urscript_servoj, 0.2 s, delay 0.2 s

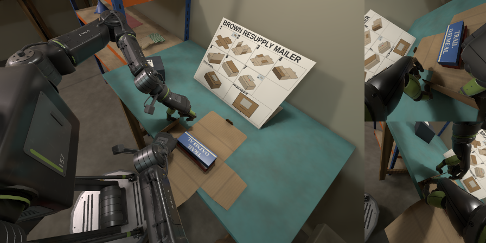R joints 80 37 -96 128 52 -52 39, 347 7 7, 2 5 -100, 46 88 6, 0, tips 33 78 95, 29 110 122, 6 40 64, -10 38 59, -22 38 54. L joints 92 47 -104 126 45 -63 75, 450 108 34, 6 -3 -100, -95 31 -7, 24, tips 16 -20 106, 16 -74 108, 6 -43 75, -10 -40 67, -22 -39 60. Torso joints 354. Base. Camera 327 -287 591, 18 57 -80, 96 -27 3
servoj([1.3930, 0.6462, -1.6761, 2.2414, 0.9071, -0.9052, 0.6861]) # right
rq_move(255) # right
set_thumb([0.033, 0.078, 0.095]) # right
set_index([0.029, 0.110, 0.122]) # right
set_middle([0.006, 0.040, 0.064]) # right
set_ring([-0.010, 0.038, 0.059]) # right
set_little([-0.022, 0.038, 0.054]) # right
servoj([1.6126, 0.8230, -1.8073, 2.1972, 0.7802, -1.0984, 1.3023]) # left
rq_move(191) # left
set_thumb([0.016, -0.020, 0.106]) # left
set_index([0.016, -0.074, 0.108]) # left
set_middle([0.006, -0.043, 0.075]) # left
set_ring([-0.010, -0.040, 0.067]) # left
set_little([-0.022, -0.039, 0.060]) # left
set_torso([0.354])
set_base([0.000, 0.000, 0.0000])

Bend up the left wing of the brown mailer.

servoj([1.3984, 0.6171, -1.6942, 2.2171, 0.9262, -0.9442, 0.6851]) # right
set_index([0.027, 0.103, 0.124]) # right
set_middle([0.005, 0.040, 0.064]) # right
servoj([1.6252, 0.8356, -1.8005, 2.2048, 0.8012, -1.1013, 1.2900]) # left
rq_move(192) # left
set_thumb([0.018, -0.020, 0.106]) # left
set_index([0.017, -0.074, 0.108]) # left
set_middle([0.007, -0.043, 0.074]) # left
set_little([-0.021, -0.039, 0.060]) # left
set_base([0.000, 0.000, -0.0002])
